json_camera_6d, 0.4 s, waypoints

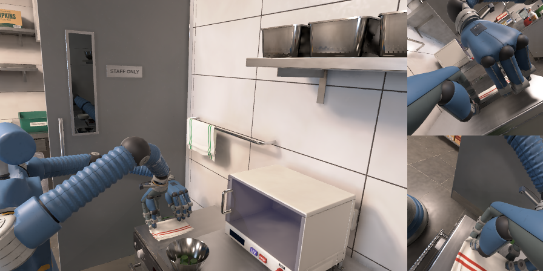R -270 471 1511, 14 99 -3, -54 10 83, 0, tips 26 64 196, 37 89 199, 7 89 199, -22 90 194. L -138 457 1599, 25 95 -20, -50 30 81, 0, tips 26 -62 196, 37 -87 200, 8 -87 198, -22 -90 194. Camera 859, 4 -97 -23
{"right": {"position": [-0.270, 0.471, 1.511], "rotation": [-0.828, 0.098, -0.552, -0.544, 0.099, 0.833], "gripper": 0.000, "thumb": [0.026, 0.064, 0.196], "index": [0.037, 0.089, 0.199], "middle": [0.007, 0.089, 0.199], "ring": [-0.022, 0.090, 0.194]}, "left": {"position": [-0.138, 0.457, 1.599], "rotation": [-0.827, 0.102, -0.552, -0.504, 0.301, 0.810], "gripper": 0.000, "thumb": [0.026, -0.062, 0.196], "index": [0.037, -0.087, 0.200], "middle": [0.008, -0.087, 0.198], "ring": [-0.022, -0.090, 0.194]}}

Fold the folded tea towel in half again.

{"right": {"position": [-0.271, 0.472, 1.512], "rotation": [-0.829, 0.100, -0.551, -0.543, 0.099, 0.834], "gripper": 0.031, "thumb": [0.027, 0.046, 0.198], "index": [0.037, 0.103, 0.199], "middle": [0.007, 0.103, 0.199], "ring": [-0.022, 0.104, 0.193]}, "left": {"position": [-0.138, 0.457, 1.598], "rotation": [-0.828, 0.102, -0.551, -0.502, 0.301, 0.811], "gripper": 0.031, "thumb": [0.027, -0.046, 0.198], "index": [0.037, -0.103, 0.200], "middle": [0.007, -0.103, 0.200], "ring": [-0.022, -0.104, 0.194]}}
